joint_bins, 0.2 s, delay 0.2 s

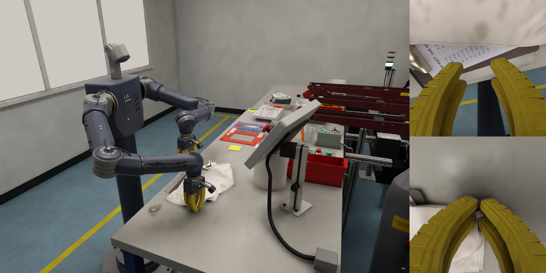R joints 72 51 -88 95 -131 95 37, 590 -351 870, 0 0 -100, -37 -93 0, 2. L joints 75 0 -83 96 119 -123 119, 477 -137 971, 0 1 -100, -31 -95 -1, 38. Camera 973 -1339 1661, -29 88 -38, 95 31 -3

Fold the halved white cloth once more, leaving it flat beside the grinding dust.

128 128 128 128 128 128 128 0 124 114 126 116 121 131 130 83
